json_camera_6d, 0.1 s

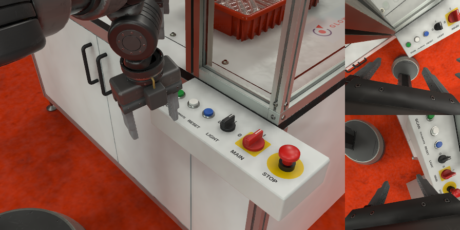R -35 13 724, 9 68 73, 87 -41 27, 73. L -23 -208 858, 3 77 64, -7 64 -77, 110. Camera 573, -3 -77 -64
{"right": {"position": [-0.035, 0.013, 0.724], "rotation": [-0.482, -0.611, 0.628, 0.872, -0.406, 0.274], "gripper": 0.073}, "left": {"position": [-0.023, -0.208, 0.858], "rotation": [0.997, 0.023, -0.077, -0.074, 0.639, -0.766], "gripper": 0.110}}

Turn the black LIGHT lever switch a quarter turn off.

{"right": {"position": [-0.014, 0.009, 0.738], "rotation": [-0.349, -0.663, 0.663, 0.930, -0.331, 0.159], "gripper": 0.069}, "left": {"position": [-0.023, -0.208, 0.858], "rotation": [0.997, 0.023, -0.077, -0.074, 0.639, -0.766], "gripper": 0.110}}
